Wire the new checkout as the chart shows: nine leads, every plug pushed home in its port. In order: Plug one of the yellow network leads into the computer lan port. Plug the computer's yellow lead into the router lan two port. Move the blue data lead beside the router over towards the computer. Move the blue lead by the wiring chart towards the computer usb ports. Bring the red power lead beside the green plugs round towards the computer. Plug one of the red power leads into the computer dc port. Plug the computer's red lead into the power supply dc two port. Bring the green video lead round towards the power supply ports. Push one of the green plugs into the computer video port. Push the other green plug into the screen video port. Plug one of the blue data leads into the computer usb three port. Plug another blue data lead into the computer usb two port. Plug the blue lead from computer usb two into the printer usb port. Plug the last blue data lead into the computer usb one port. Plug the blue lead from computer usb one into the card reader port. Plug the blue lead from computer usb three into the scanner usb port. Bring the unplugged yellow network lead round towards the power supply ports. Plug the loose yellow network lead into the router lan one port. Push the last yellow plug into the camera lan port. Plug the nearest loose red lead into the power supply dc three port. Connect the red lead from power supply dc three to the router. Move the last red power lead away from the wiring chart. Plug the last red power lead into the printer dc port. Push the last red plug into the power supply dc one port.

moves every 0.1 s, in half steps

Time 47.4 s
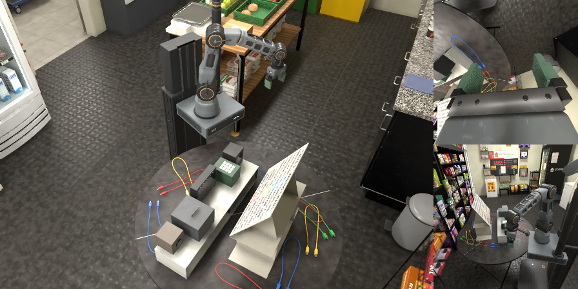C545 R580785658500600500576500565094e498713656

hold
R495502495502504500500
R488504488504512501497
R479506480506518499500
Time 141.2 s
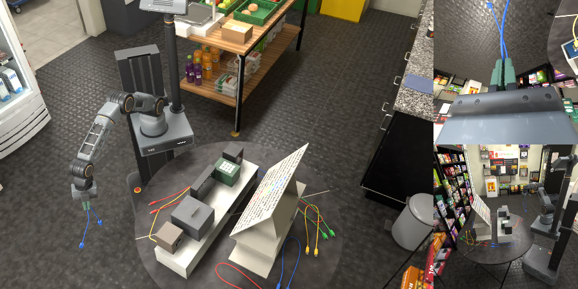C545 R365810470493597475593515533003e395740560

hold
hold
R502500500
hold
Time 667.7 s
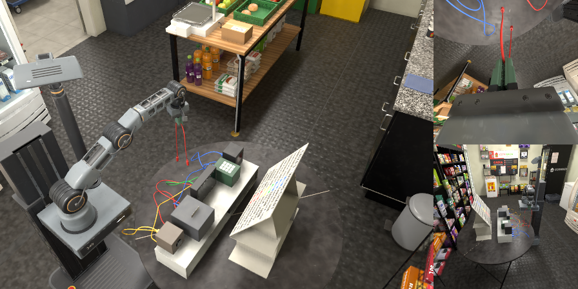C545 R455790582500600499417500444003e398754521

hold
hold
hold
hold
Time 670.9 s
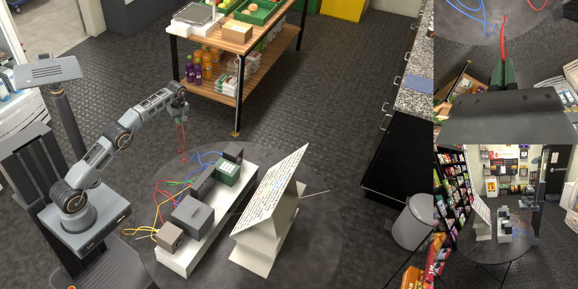C545 R455790582500600499417500444003e398754521

hold
hold
hold
hold
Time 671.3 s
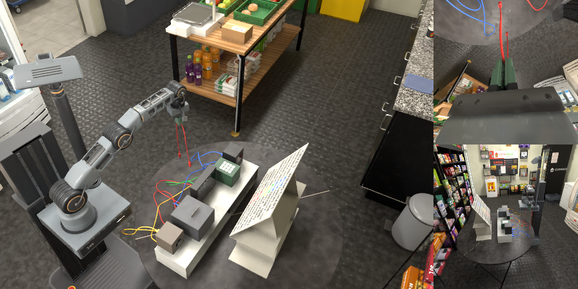C545 R455790582500600499417500444003e398754521

hold
hold
hold
hold
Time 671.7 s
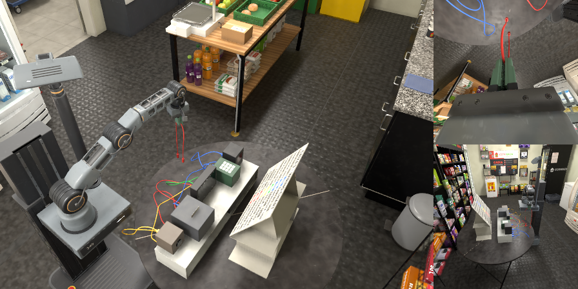C545 R455790582500600499417500444003e398754521

hold
hold
hold
hold
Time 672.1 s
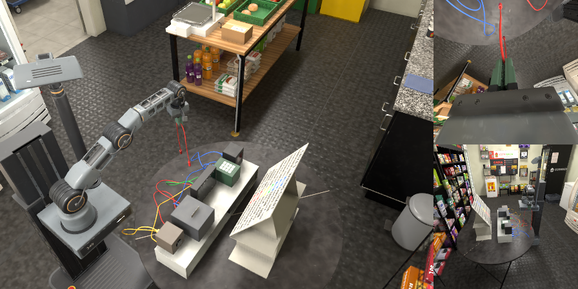C545 R455790582500600499417500444003e398754521

hold
hold
hold
hold
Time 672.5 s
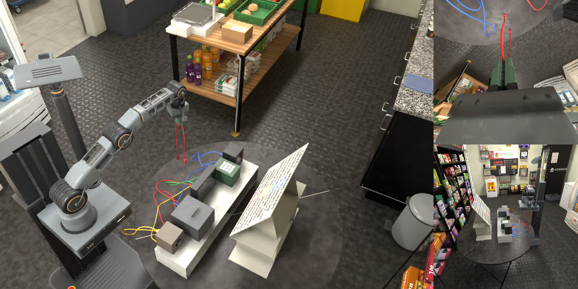C545 R455790582500600499417500444003e398754521

hold
hold
hold
hold
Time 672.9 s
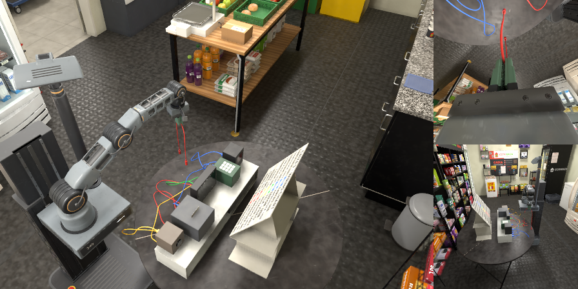C545 R455790582500600499417500444003e398754521

hold
hold
hold
hold
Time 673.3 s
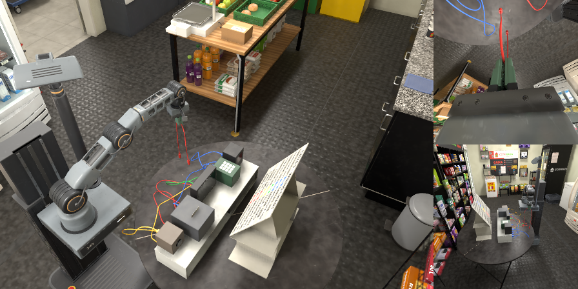C545 R455790582500600499417500444003e398754521

hold
hold
hold
hold
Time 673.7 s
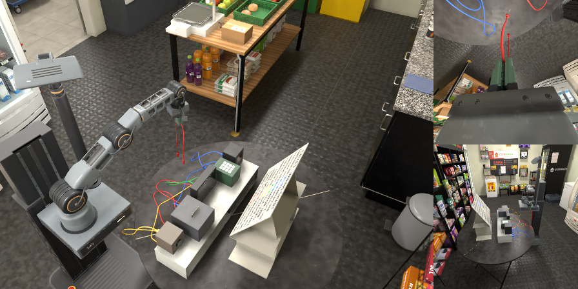C545 R455790582500600499417500444003e398754521

hold
hold
hold
hold
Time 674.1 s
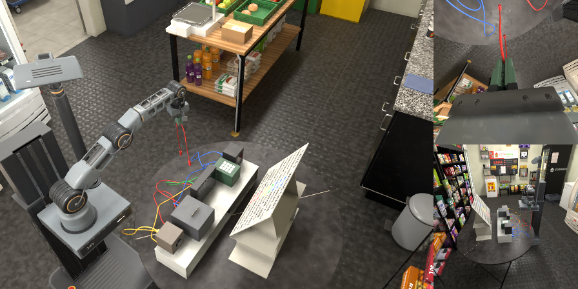C545 R455790582500600499417500444003e398754521

hold
hold
hold
hold
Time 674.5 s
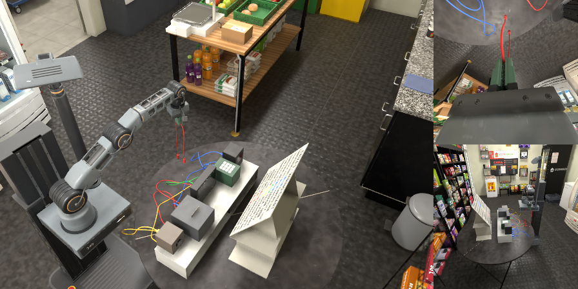C545 R455790582500600499417500444003e398754521

hold
hold
hold
hold
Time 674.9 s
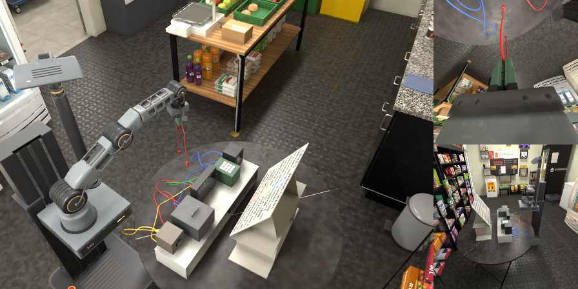C545 R455790582500600499417500444003e398754521

hold
hold
hold
hold
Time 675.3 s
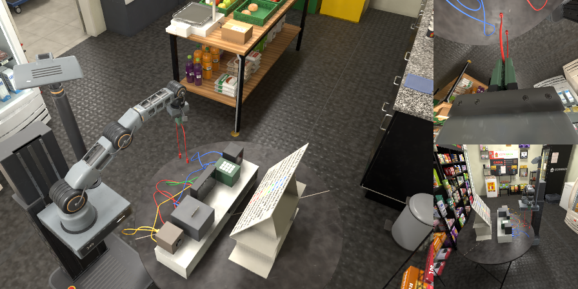C545 R455790582500600499417500444003e398754521

hold
hold
hold
R498516498
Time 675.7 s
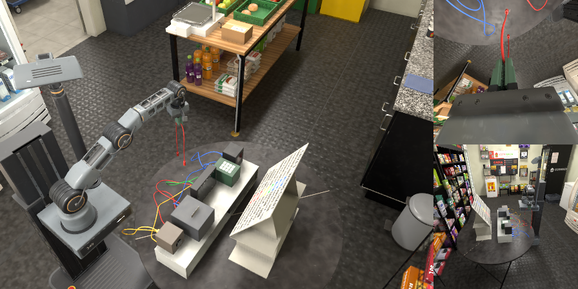C545 R455790582500600499417500444003e398754521

R498532498
R498540498
R498542498
R493542495
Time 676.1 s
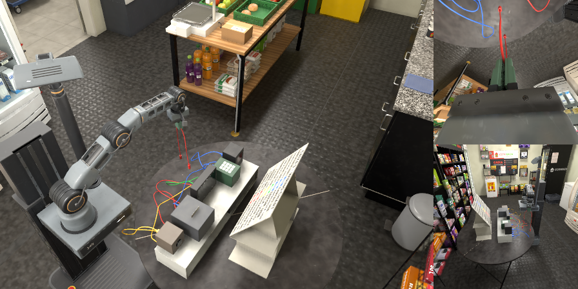C545 R454798582500600499417500444003e397751520

R487544490
R480540487
R472538485
R470536483
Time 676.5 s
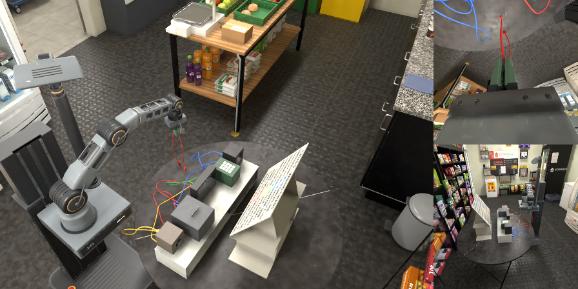C545 R450808579500600499417500444003e394745517

R471534481
R473532479
R473530479
R471530479500498500500
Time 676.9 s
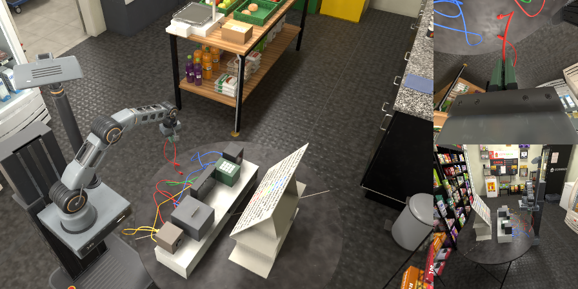C545 R444816575500600499417500444003e390740515

R469528479
R469530477500500500500
R469530477
R471530479
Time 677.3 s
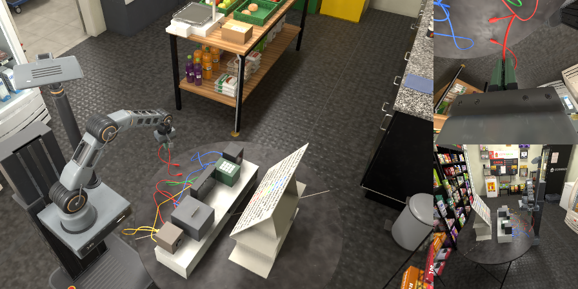C545 R437823570501600500417500444003e387735512

R471532479
R473534479
R473534479
R471534479500498500500
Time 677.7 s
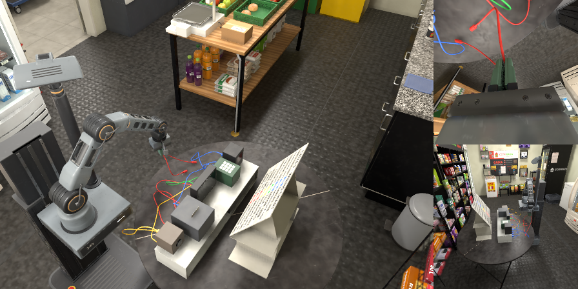C545 R430830566500600500417500444003e385733511

R473532479
R473532477
R473534477
R475536478500498500500
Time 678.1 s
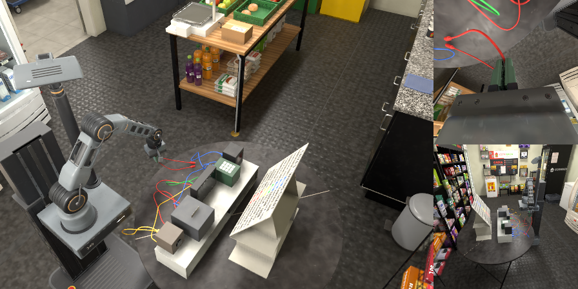C545 R424838561501600500418500443003e384732511

R475536478
R477534478500498500500
R477534478
R478536476500498500500
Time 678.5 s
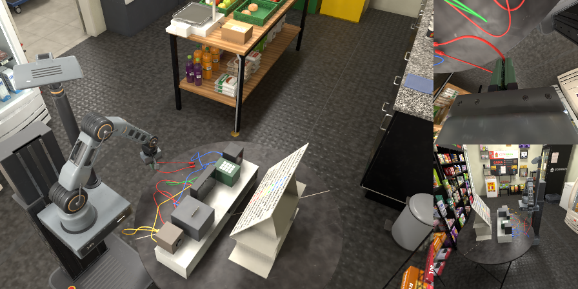C545 R419846556501600500419500442003e384733512

R478534476
R478534476500498500500
R479536478
R480538476500498502500
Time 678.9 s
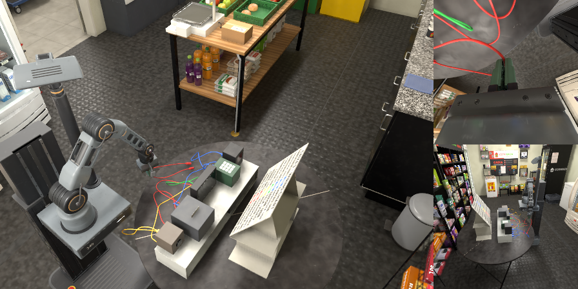C545 R414854551501600500419501441003e384734513

R480538474500496502500
R480534476500496500500
R480534476
R480536474500498500500
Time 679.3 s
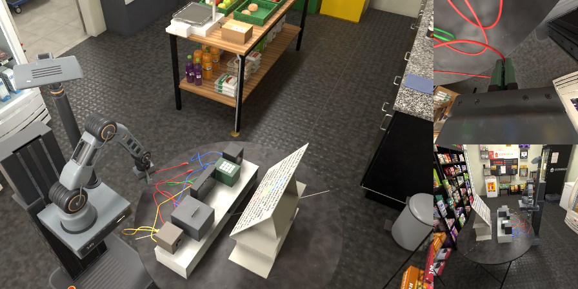C545 R409862546500600500421500439003e386737515

R481536477500496500500
R481536477
R481534477500498500500
R487532480
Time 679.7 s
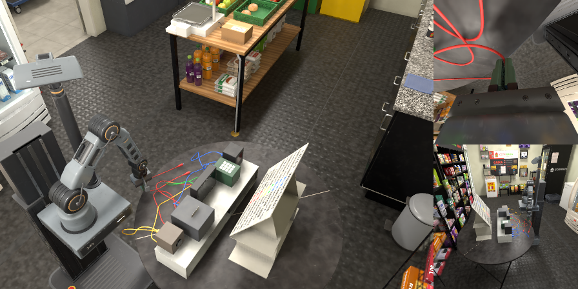C545 R405870541500600500422500437003e388740518

R490528484
R494524489
R495518493
R496510497
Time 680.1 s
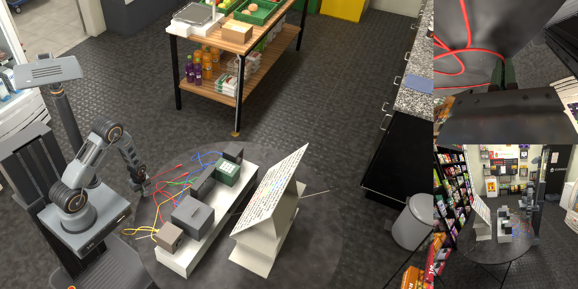C545 R404876538500600500422500437003e390744520

hold
hold
hold
hold
R500500500500498500514
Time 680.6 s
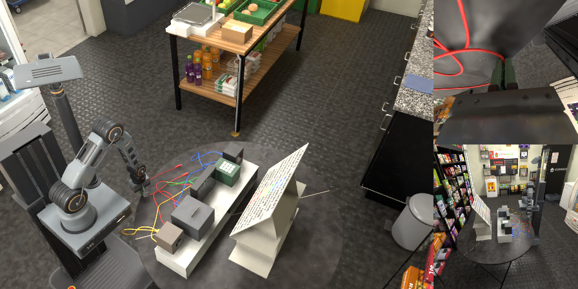C545 R403876538500600500422500437003e390744520

R500500500500498500506
hold
hold
R500500498500502500511
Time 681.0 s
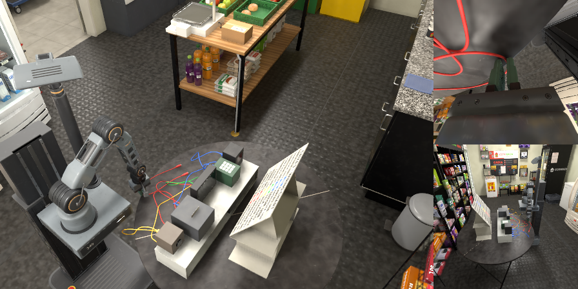C545 R404876538500600500423500437009e390744520

hold
hold
hold
hold
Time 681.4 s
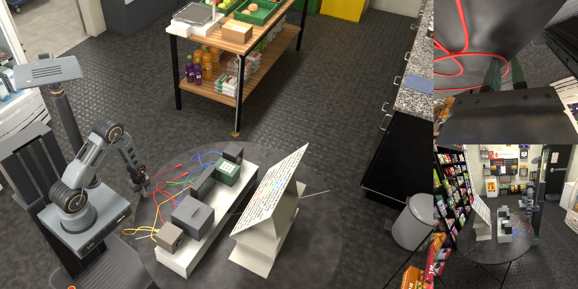C545 R404876538500600500422500437022e390744520

hold
hold
hold
R502482502
R505464505500498498500
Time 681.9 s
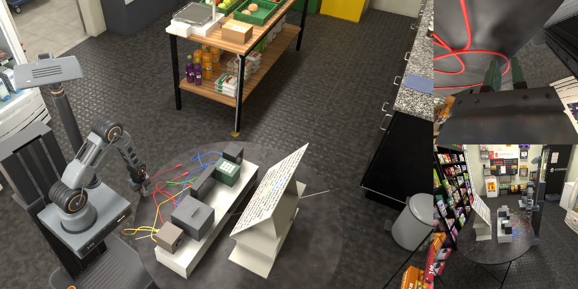C545 R404873538501600500422500437022e389743519

R513452508499492496500
R522450512495488491505
R534450514494482487500
R542454515493476483500
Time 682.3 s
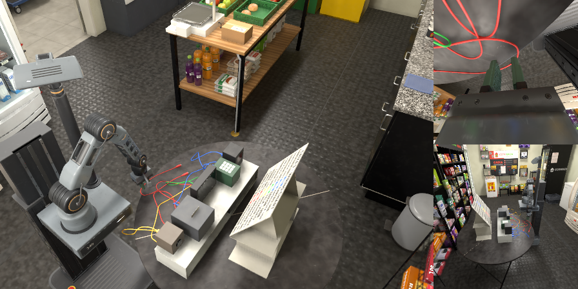C545 R410862541509600497431504428022e385736515

R546462518491474480500
R547468522491474480500
R549476524493474479497
R550486526495474479500
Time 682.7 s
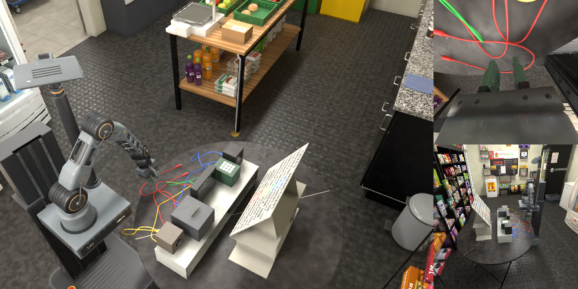C545 R421856546525597495448509415027e383734514

R552494531495476479500
R553500535496476477507
R555504535498476477500
R555502535498476477500
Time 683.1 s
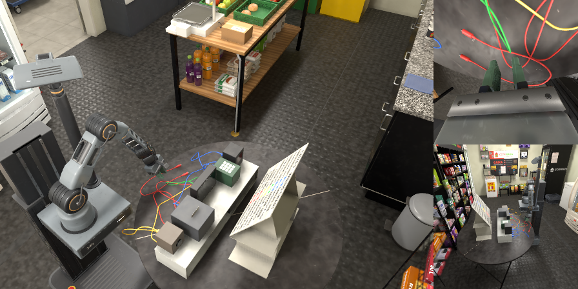C545 R433856553541591498466513407024e385738517

R555502533498476477500
R553502533498474477500
R551502533498474477500
R548502530496476477500
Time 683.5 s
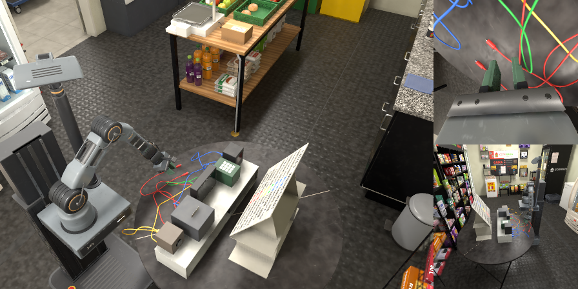C545 R445856560556583505488514402024e389744520

R544504527496476477500
R539506524498474477500
R531508521498474477500
R523508518497474479500
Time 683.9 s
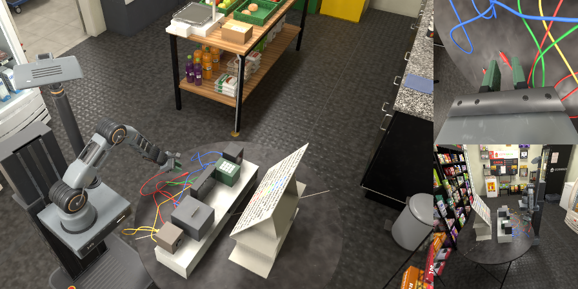C545 R453858566568572515509512401024e392749523

R520510515497474479500
R518510513497474479500
R515510510497474479500
R513508510497476481500
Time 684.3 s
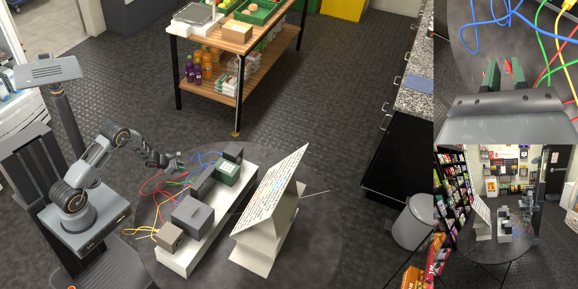C545 R457860568574562527530506405024e395754524

R510510512497478483500
R510508512498482486500
R507506507498486489500
R506504503499490492500
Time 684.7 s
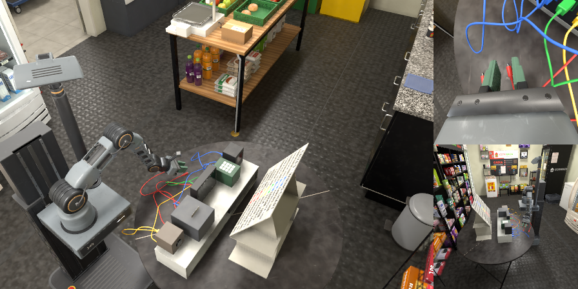C545 R459862571576555535542500409024e397758525

hold
R502500500
hold
hold
hold
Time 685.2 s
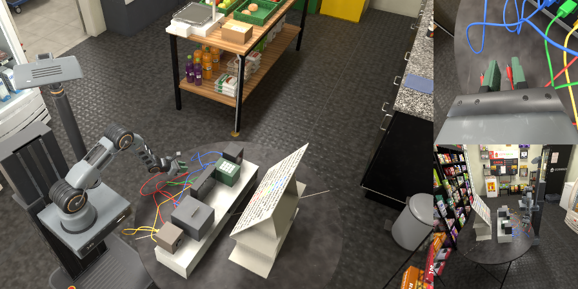C545 R459862571576554536543500410024e398758524

R500510500500498498500
R502520500
R502524500
R500524498500498498503
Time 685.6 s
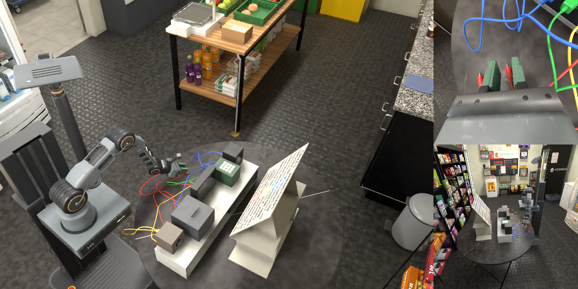C545 R460866571576553537544500410024e399762525

R500522498
R500524498500498500497
R500520500500500500500
R500516500
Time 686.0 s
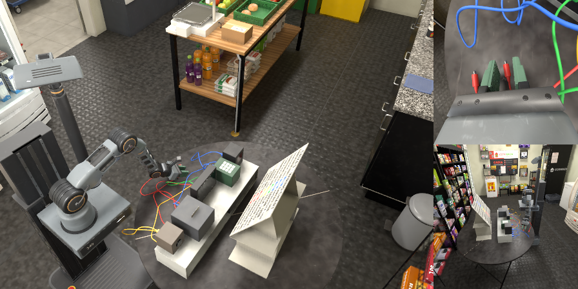C545 R460871570576553538545499411027e400766526

R500512502
R498512500
hold
hold
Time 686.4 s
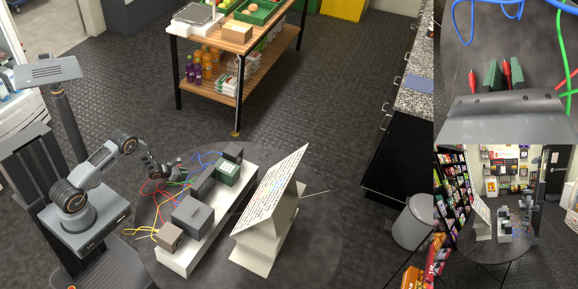C545 R460873571576553538545499411021e400768527

hold
hold
hold
R500500500500500500479
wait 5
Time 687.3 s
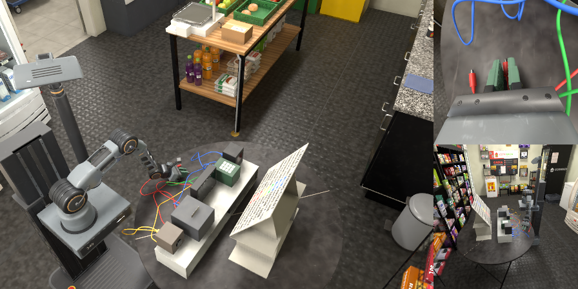C545 R460873571576553538545499411012e400768527

hold
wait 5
R500482500
R498464500
R498450498
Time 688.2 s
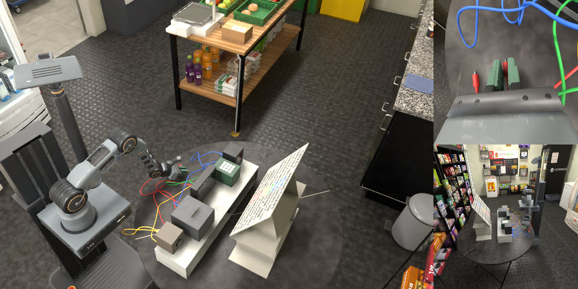C545 R459869571576553538545499411012e399765526

R501444494500504500500
R499442484498510500500
R496444475498514500500
R493448466498520500500
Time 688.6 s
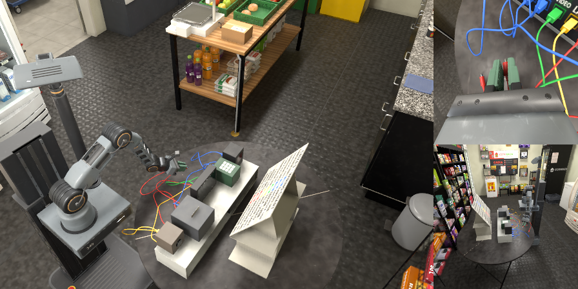C545 R459856567578553533539499408012e396754523

R492452460496524497500
R491456456496524497500
R490462452496524499500
R488466447496524497500
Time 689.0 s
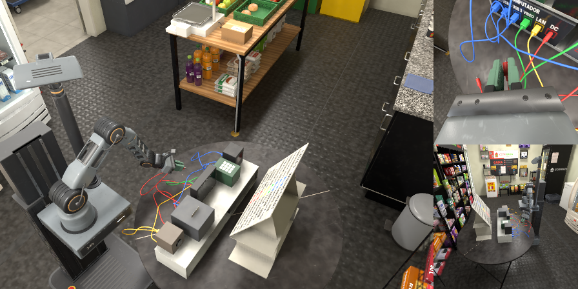C545 R457846558583553517522497403012e391744519

R489470443496524497500
R489474442496522497500
R490478440494522497500
R490478440494522497500
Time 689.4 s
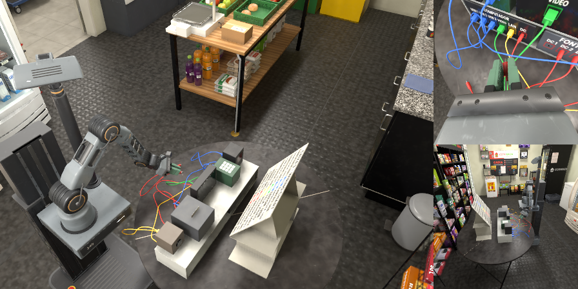C545 R454840545586551501505493400012e388738516

R490480440496522499500
R488482437496522499500
R486482437496522497500
R486486437496522499500
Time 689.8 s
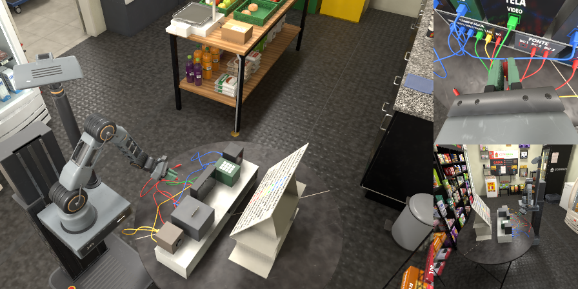C545 R451836531585550486489491401012e386734511

R488488437496522499500
R488492437496522499500
R486496435496522501500
R486498435496522501500
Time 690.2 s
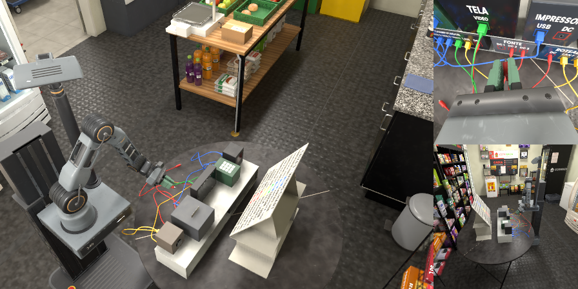C545 R448834517581550470473488405012e385731508

R488500435496522501500
R488504435496522501500
R488506435497522504500
R492506438497520504500
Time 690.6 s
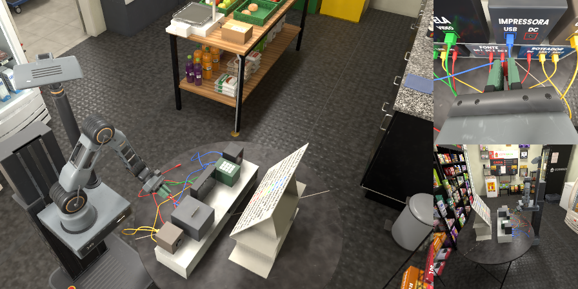C545 R445835503574550456457485411012e387730505

R498506439496518501500
R509510445498514500500
R520514451498508500500
R527514460498504502500
